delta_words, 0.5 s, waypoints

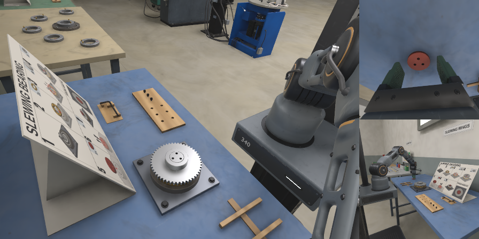R 140 451 -7, 0 100 0, -26 0 97, 75. Base. Camera 482, 5 63 77, 100 -8 0

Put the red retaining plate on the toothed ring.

R left 1 down 17 near 1 cw 6 close 11 B500500500
